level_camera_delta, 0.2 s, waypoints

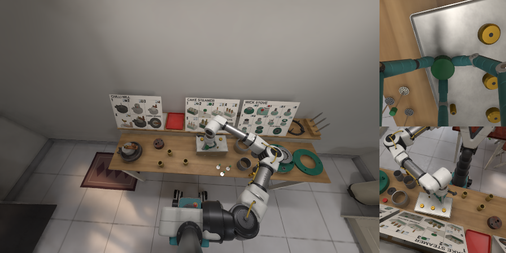R 136 962 412, 0 100 0, 67 0 74, 30, tips 0 -21 198, 18 11 199, -18 12 199. Base. Camera 1078, 0 84 54, 100 0 0

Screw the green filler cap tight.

R500499500500501500485t500517494i477486491m523485490 B500500500
